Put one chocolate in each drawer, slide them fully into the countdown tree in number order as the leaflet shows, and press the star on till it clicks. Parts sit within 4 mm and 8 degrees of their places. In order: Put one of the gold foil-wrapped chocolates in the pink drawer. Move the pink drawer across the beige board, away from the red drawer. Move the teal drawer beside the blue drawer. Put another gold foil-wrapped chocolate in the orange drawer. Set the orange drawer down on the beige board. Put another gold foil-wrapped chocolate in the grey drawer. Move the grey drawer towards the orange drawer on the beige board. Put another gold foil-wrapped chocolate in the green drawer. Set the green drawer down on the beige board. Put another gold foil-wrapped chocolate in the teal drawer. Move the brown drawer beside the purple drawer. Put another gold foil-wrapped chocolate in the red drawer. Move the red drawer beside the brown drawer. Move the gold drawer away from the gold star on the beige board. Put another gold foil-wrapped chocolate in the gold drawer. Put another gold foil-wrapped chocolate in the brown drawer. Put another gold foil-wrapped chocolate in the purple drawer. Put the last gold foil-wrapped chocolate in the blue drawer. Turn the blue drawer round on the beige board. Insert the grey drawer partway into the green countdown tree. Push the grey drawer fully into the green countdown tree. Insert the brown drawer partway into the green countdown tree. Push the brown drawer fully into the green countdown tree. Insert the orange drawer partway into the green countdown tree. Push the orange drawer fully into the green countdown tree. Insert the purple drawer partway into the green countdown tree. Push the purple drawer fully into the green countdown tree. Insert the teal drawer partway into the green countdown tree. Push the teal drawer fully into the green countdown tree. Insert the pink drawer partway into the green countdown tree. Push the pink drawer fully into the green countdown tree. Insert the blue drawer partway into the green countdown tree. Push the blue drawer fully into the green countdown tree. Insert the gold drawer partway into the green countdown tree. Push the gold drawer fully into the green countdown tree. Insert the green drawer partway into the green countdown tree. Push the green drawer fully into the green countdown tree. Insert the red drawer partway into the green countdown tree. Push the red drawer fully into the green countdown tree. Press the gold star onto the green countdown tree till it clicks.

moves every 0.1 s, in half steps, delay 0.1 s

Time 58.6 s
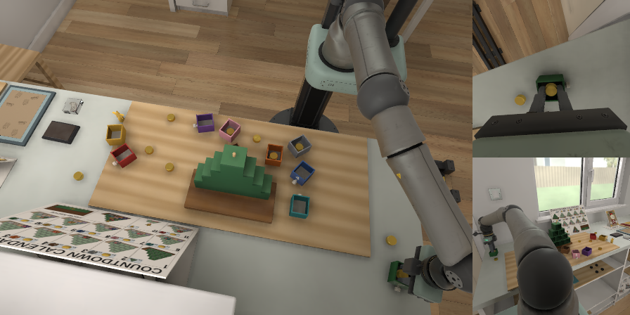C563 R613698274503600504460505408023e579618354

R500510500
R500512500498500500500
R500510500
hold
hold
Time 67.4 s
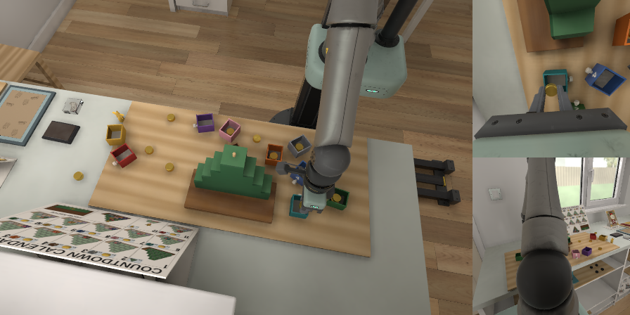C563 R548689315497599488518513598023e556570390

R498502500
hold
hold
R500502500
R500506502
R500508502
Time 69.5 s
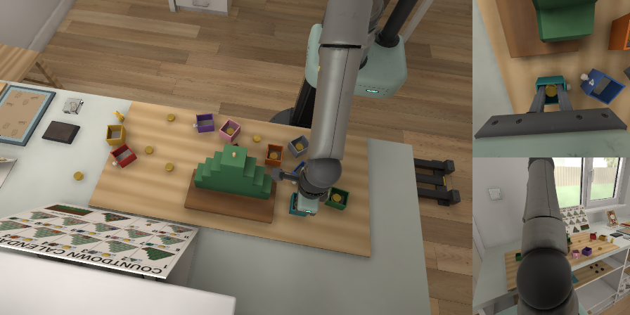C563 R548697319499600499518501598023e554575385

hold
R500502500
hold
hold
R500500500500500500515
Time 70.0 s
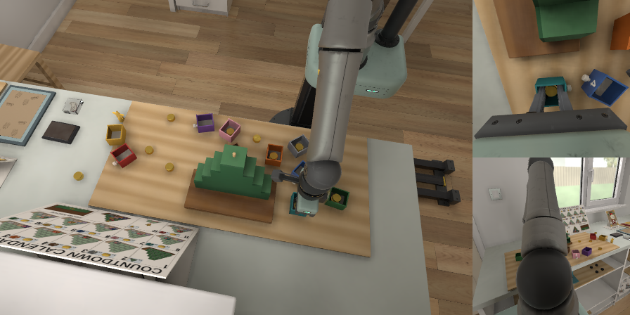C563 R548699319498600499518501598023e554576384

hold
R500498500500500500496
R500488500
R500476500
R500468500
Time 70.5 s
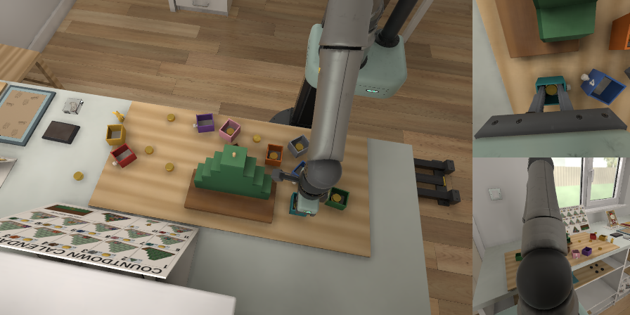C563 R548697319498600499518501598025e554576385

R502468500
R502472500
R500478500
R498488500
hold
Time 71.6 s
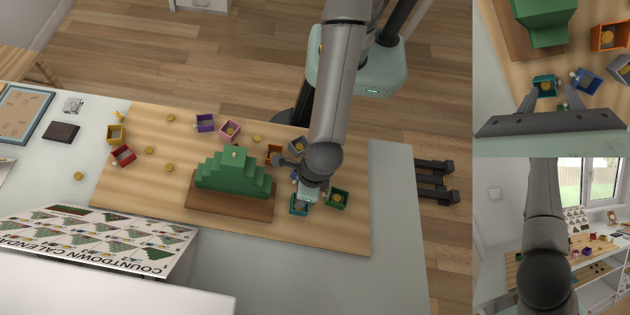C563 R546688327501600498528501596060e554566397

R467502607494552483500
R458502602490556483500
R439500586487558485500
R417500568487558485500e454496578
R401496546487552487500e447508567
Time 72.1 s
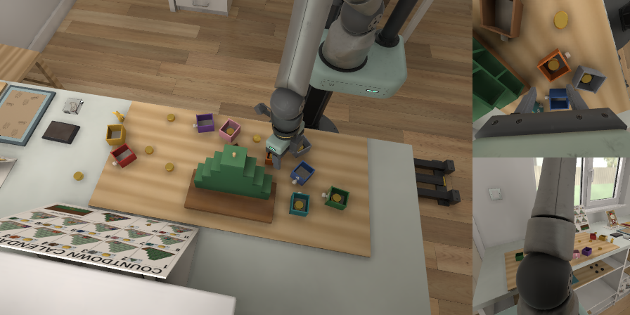C563 R536688352512598487568502573060e549559414

R391494529489544491500e453514552
R392496515492530495500e456522534
R398500512496518498500
R423508508498508498500
R451514505
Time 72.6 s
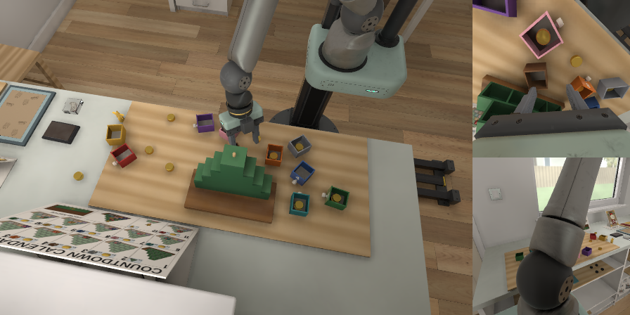C563 R505687361512596473590500543060e534565427

R476510504
R494502501500500502500
R500500500
hold
R500504500
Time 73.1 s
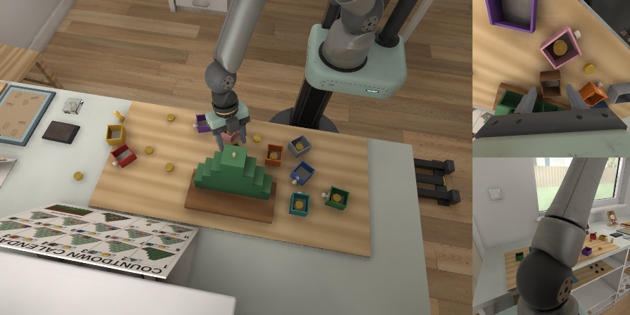C563 R501689361512596473590501543060e532567427

R500516498
R500530498
R500532500
R502526500
R502516500
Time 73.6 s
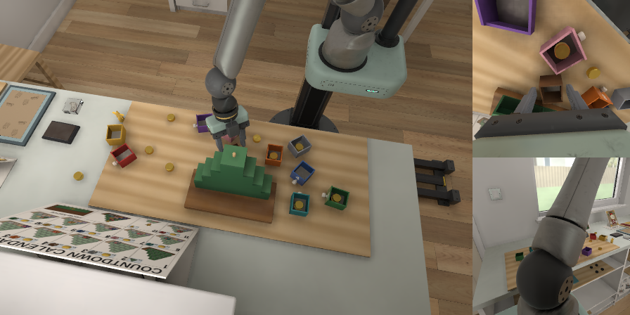C563 R501695361512596473590501543060e529570425

hold
hold
hold
R500500500500502500483
hold
hold
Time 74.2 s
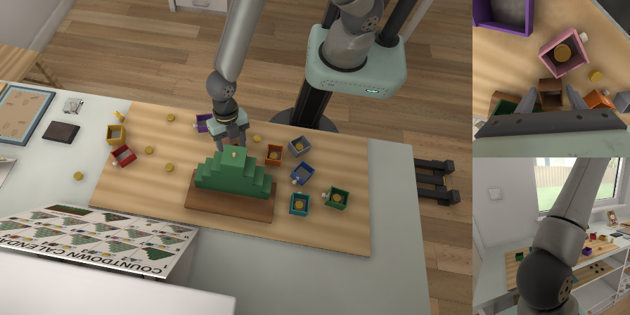C563 R501697361512596473591501542060e528571425

hold
hold
hold
R500488500500490500500
R500468502500476500496
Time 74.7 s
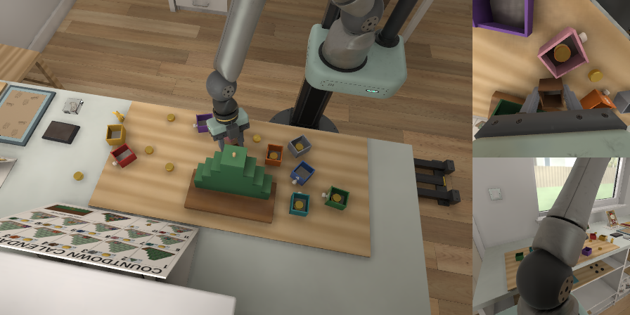C563 R501696361512596473590501543046e529570425

R496454502500462500500e500492522
R488446501500450500500
R478452502500442500500
R470466503500440498500
R460480502500440498500
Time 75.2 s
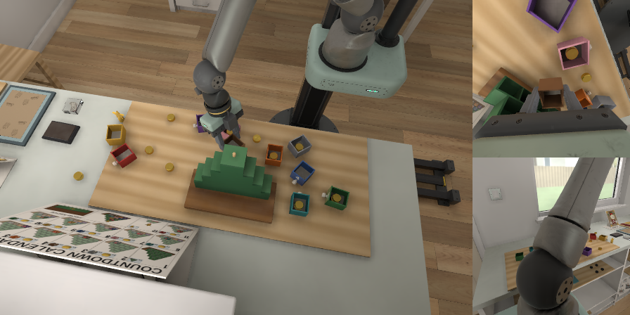C563 R498685361521596480567501574046e528570429

R454490501500440500500
R454498501500440500500e463548488
R454502501500440500500e465550487
R453504503500440500500e470548481
R455502504500438500500e474546477
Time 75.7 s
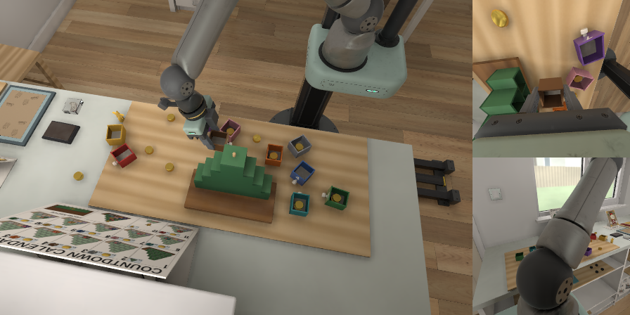C563 R485682362530595496509501600046e517584425

R455504504500438502500e478546476
R453506503500440502500
R452512501500440500500
R450518501500440500500
R456528502502442502500
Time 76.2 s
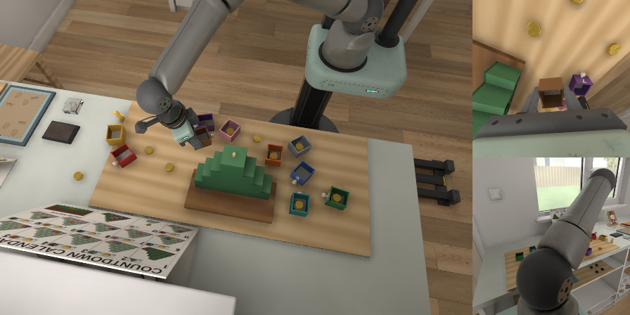C563 R472684363527595513452502588046e512598418

R464540502502444502500
R474544501500452500500
R486540501500466500500
R494532499500480502500
R498522498500490502500
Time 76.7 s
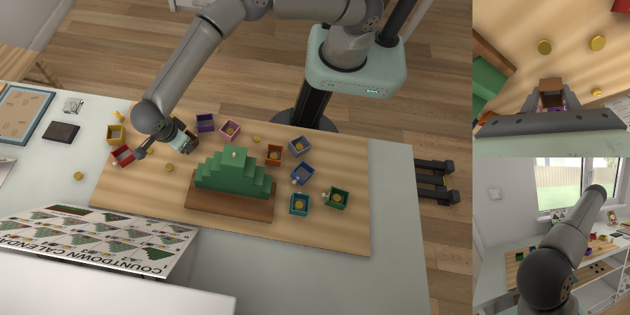C563 R465694363519595524419501559046e510607412

R500510500
hold
hold
R500500500
hold
R500500500500500500514
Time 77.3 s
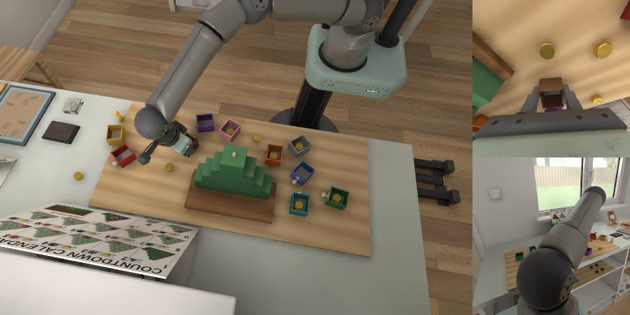C563 R465697363517596524418500557046e510607412

hold
hold
hold
R500492500
R500478500
R500468500e499488508
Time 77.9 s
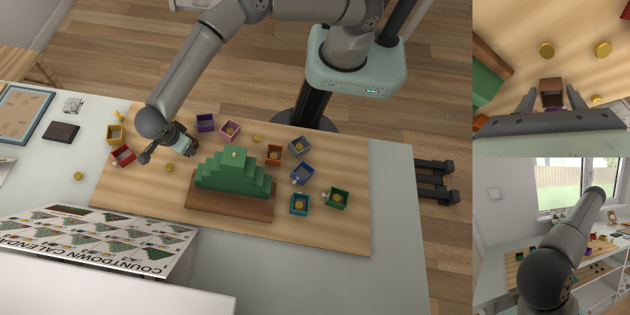C563 R465696363517596524418500557060e510606412

R500466502
R500474502
R500488500
hold
hold
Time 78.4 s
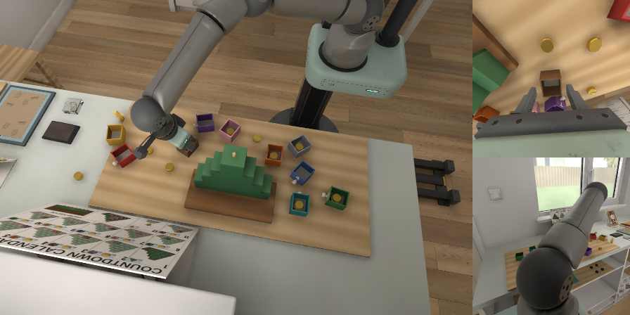C563 R465689363517596524418500557060e511603414

hold
B500496500
B500485500
B500470500
B500456500
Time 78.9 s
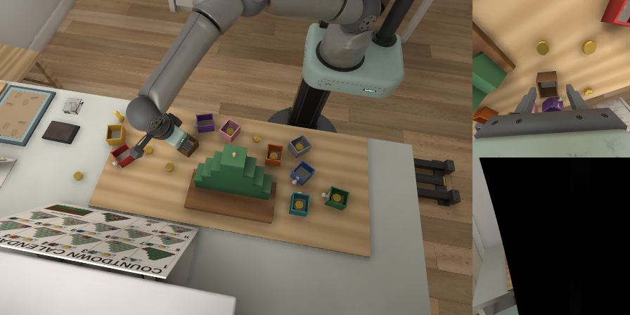C563 R461689364517596524418500557060e508603414

B501448500
B501445500
B500447500
B500453500
B500465500
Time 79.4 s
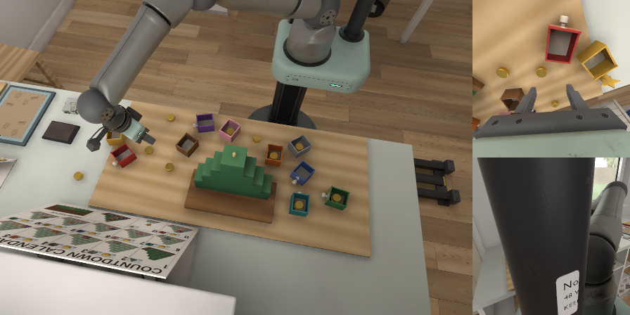C563 R430689369517596524418500557060e476603420

B500480500
hold
hold
hold
hold
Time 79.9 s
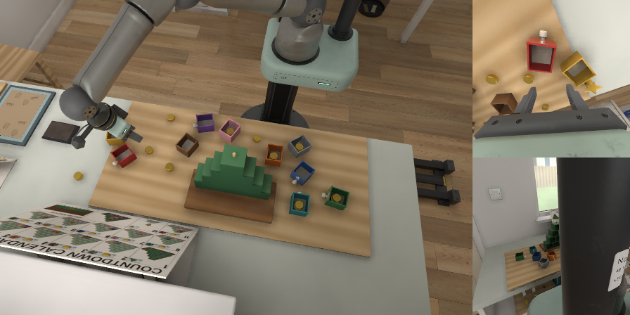C563 R425689370517596524418500557060e471603420

hold
R517492488496488502484
R537486472491474505500
R554492459485458507500
R563504452481446506500
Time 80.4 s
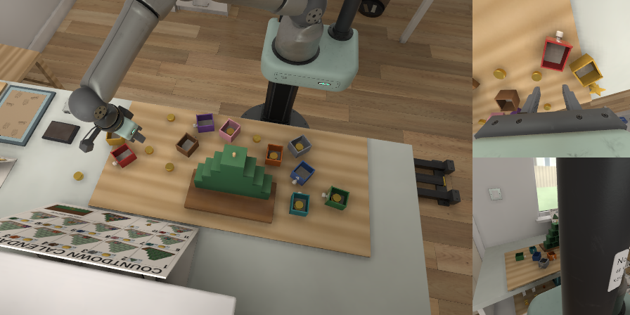C563 R433687364510597520408501540044e474596422

R563510450479440506500
R563512450478440504500e508474519
R563516450478444500500e500488518
R561518454480450498500e497498510
R548524465486462499500e496506504
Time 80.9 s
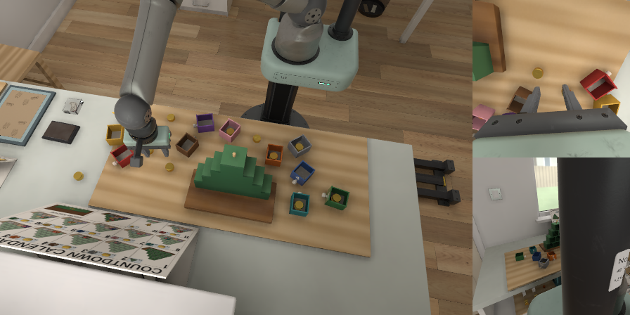C563 R450691351501600503401501486044e476590425

R530524477492478499500
R515514487496490500500
hold
hold
hold
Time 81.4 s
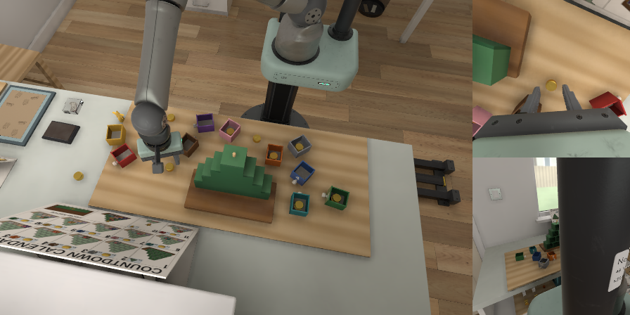C563 R455694348500600499403500476044e475591424

R500514500500500498500
R500528500
R500528500
R500520500
hold
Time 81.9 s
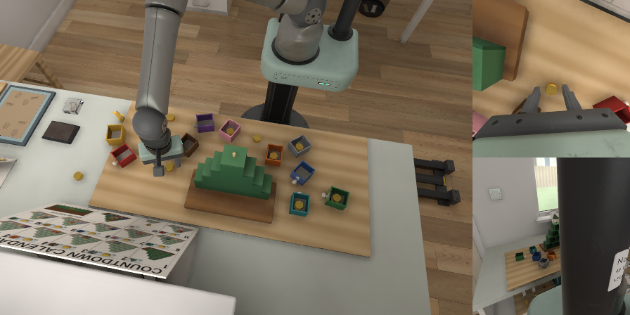C563 R455700348501600499403501476044e474594423

hold
hold
hold
R500500500500500500474
hold
hold
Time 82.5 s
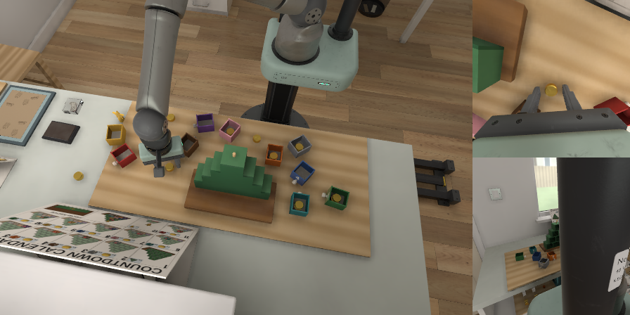C563 R455700348501600499403501476024e474594423

hold
R496496502
R479476506500492498500
R456454514501480494500
R425448523503466490500
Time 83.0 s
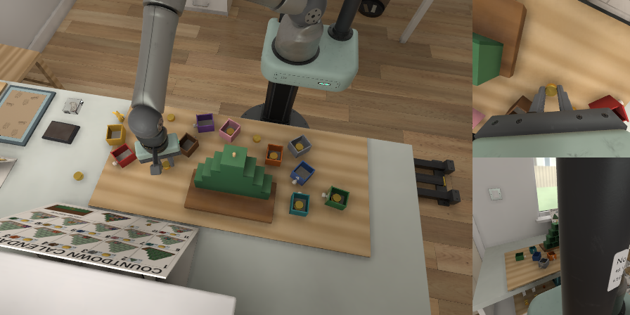C563 R451696349503600500404502471023e474594424

R401454528505456490500e472544517
R393468528505454490500
R397482530505458490500
R426502521505472494500
R453518511504486498500
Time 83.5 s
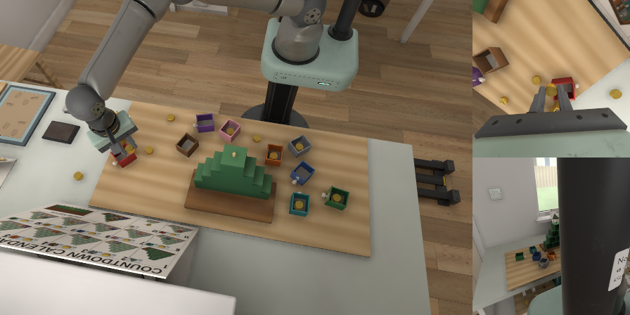C563 R425687357511599506423513438023e468605427

R478516504502494502500
hold
hold
R500500500500500500500
R500502500
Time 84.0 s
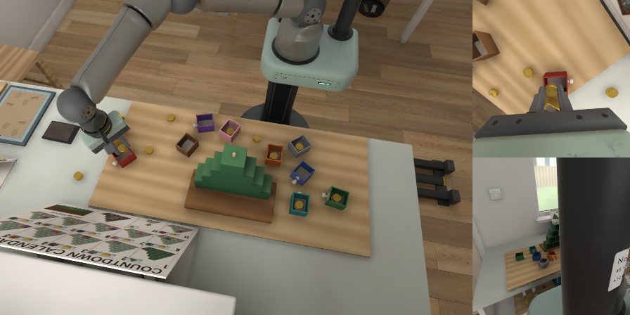C563 R421689358511599508425513435023e467610424

R500504498
R498508496500498500500
R498510496
R496510496
R496508496
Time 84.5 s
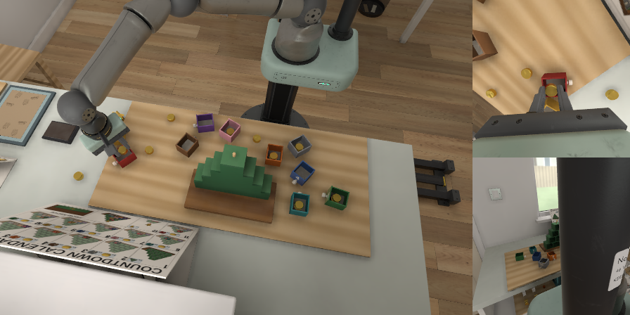C563 R421691357511599508426513434023e467611423

R496508496
R495508493
R495508493
R494508495
R494508497
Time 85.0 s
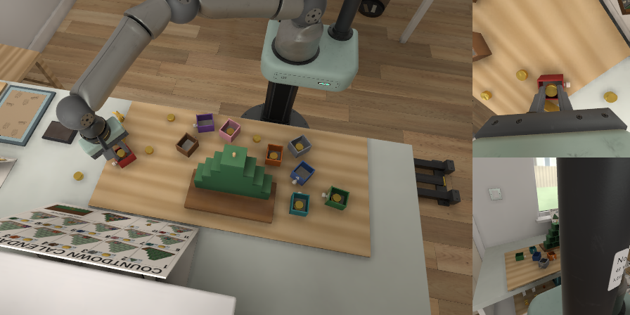C563 R419693356511599508426513434023e467614420

R496510498496500504500
R500510498493500507500
R500510500491500509500
R500512500491500509500
R498510500491500509500
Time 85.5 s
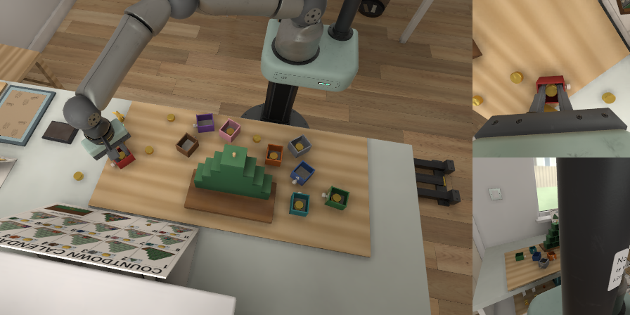C563 R419697355504600502426504433023e466612425

R500510500
R500512500
R500510500
R500504500
hold
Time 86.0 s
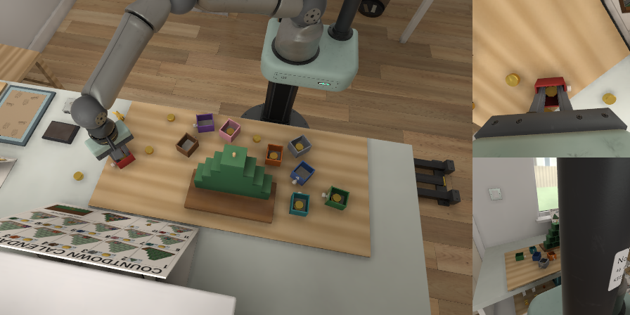C563 R419699355502600499425501433023e466611426

hold
R500500500500500500515
R500500500500500500507
hold
hold
R506488499500506500500e499496506
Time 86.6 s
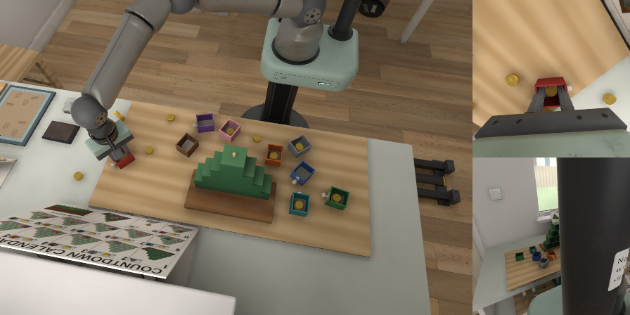C563 R419699355502600499425501433027e466611426

R516470498500518500500
R537462494500532500500
R563470488500546500500
R578484486500556500500
R578496488500560500500
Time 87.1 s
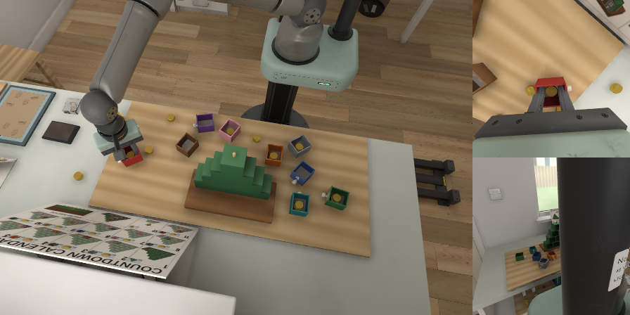C563 R431692353501600499407501463027e470600428

R576504487500560500500e521460492
R574506487500560498500
R576510487500558498500
R576514487500554500500
R567518489500546500500
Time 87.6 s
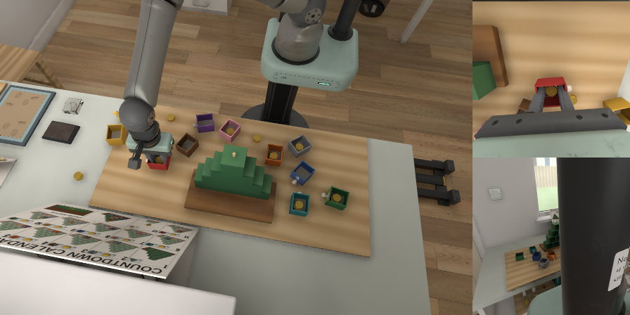C563 R450694349501600498401501514027e475591425

R549520493500532500500
R530520497500518498500
R512516499
R502512498
Re494508503
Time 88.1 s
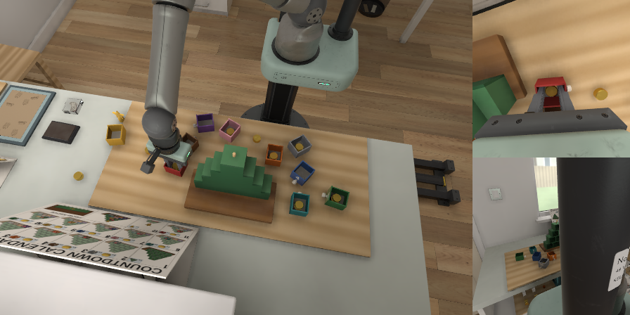C563 R460699347501600498406501534027e479587420

hold
hold
R498502500500500500497
hold
hold
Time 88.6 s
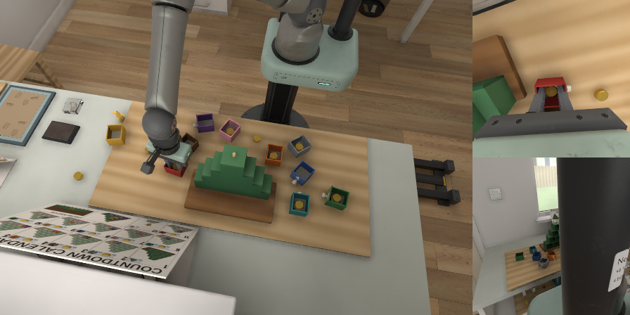C563 R459699347501600498406501534024e479588420

hold
R500498500
R500488500
R500476500500500500504
R502468502
R502466500
R500470498500500500497
